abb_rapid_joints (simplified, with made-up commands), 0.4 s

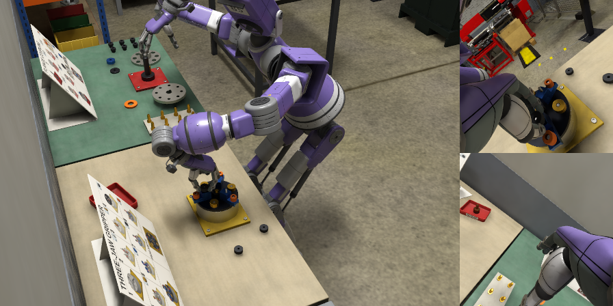R joints 133 49 -54 126 -94 113 -109, 422 -156 332, 0 0 -100, 100 0 0, 96, tips 15 -12 123, 21 106 124, 4 106 125, -13 107 122. L joints 137 46 -117 70 113 -116 -167, 484 357 119, 0 0 -100, 99 -15 0, 19, tips 13 -29 124, 23 -61 125, 6 -64 125, -10 -43 56. Torso joints 363. Base. Camera 888 1447 1211, -32 -70 -64, -90 43 -2
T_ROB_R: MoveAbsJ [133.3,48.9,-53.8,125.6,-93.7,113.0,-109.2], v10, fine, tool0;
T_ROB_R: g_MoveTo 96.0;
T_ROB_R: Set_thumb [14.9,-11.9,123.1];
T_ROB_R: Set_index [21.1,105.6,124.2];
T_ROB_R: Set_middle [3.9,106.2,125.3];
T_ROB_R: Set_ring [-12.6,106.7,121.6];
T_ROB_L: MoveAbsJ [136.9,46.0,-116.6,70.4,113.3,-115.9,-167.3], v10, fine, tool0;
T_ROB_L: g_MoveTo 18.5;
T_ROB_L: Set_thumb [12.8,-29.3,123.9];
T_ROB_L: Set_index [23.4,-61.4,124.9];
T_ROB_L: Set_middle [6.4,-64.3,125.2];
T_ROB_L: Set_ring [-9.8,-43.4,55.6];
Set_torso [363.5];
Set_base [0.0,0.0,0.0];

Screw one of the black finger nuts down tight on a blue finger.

T_ROB_R: MoveAbsJ [133.4,48.8,-53.8,125.5,-93.7,113.1,-109.2], v10, fine, tool0;
T_ROB_L: MoveAbsJ [136.2,48.4,-116.1,63.3,126.0,-112.2,-144.6], v80, fine, tool0;
T_ROB_L: g_MoveTo 24.0;
T_ROB_L: Set_thumb [13.0,-27.4,123.2];
T_ROB_L: Set_index [22.9,-64.0,124.2];
T_ROB_L: Set_middle [6.7,-67.9,124.4];
T_ROB_L: Set_ring [-9.8,-43.4,55.5];
Set_base [-0.1,0.0,0.0];
